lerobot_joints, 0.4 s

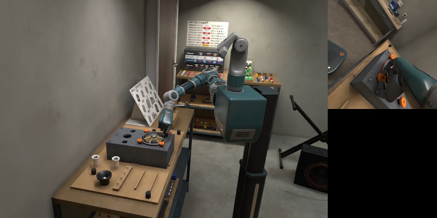R joints 83 99 -101 132 107 -47 -65, 326 -250 132, 17 -2 -99, 14 99 0, 12, tips 17 28 107, 17 65 108, 7 45 63, -10 43 56, -22 42 51. Torso joints 759. Base. Camera 469 1100 836, -9 -92 -37, -100 8 2
{"j1.pos": 82.7, "j2.pos": 99.2, "j3.pos": -100.7, "j4.pos": 131.9, "j5.pos": 107.4, "j6.pos": -47.0, "j7.pos": -65.4, "grip.pos": 13, "thumb_x.pos": 17.0, "thumb_y.pos": 27.7, "thumb_z.pos": 107.0, "index_x.pos": 17.4, "index_y.pos": 65.1, "index_z.pos": 108.2, "middle_x.pos": 6.7, "middle_y.pos": 44.8, "middle_z.pos": 62.9, "ring_x.pos": -10.4, "ring_y.pos": 43.3, "ring_z.pos": 55.6, "little_x.pos": -21.8, "little_y.pos": 41.9, "little_z.pos": 50.6, "t1.pos": 758.6, "forward.pos": 0.0, "left.pos": 0.0, "turn_left.pos": 0.0}

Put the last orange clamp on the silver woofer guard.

{"j1.pos": 82.7, "j2.pos": 99.2, "j3.pos": -100.7, "j4.pos": 131.9, "j5.pos": 107.4, "j6.pos": -47.0, "j7.pos": -65.4, "grip.pos": 22, "thumb_x.pos": 16.0, "thumb_y.pos": 19.9, "thumb_z.pos": 107.1, "index_x.pos": 16.4, "index_y.pos": 71.9, "index_z.pos": 108.1, "middle_x.pos": 6.7, "middle_y.pos": 44.8, "middle_z.pos": 64.9, "ring_x.pos": -10.4, "ring_y.pos": 42.3, "ring_z.pos": 56.6, "little_x.pos": -21.8, "little_y.pos": 40.9, "little_z.pos": 51.6, "t1.pos": 758.6, "forward.pos": 0.0, "left.pos": 0.1, "turn_left.pos": 0.0}
